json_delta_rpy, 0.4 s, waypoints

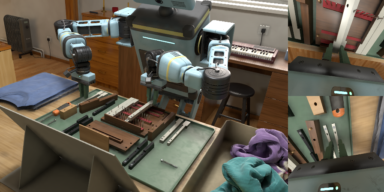R 405 -257 55, 0 -1 -100, 1 -100 1, 16. L 290 59 78, 0 -1 -100, 0 -100 1, 21. Base. Camera 1267 585 649, -77 -45 -44, -53 85 5

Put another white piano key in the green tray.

{"right": {"position": {"x": -27.5, "y": 54.4, "z": 25.8}, "rotation": {"roll": 0.1, "pitch": 0.2, "yaw": 0.0}, "grip": 0.17}, "left": {"position": {"x": 58.3, "y": 46.9, "z": 19.6}, "rotation": {"roll": 0.1, "pitch": 0.0, "yaw": 0.0}, "grip": 0.00}, "base": {"forward": -0.1, "left": 0.0, "turn_left": 0.0}}
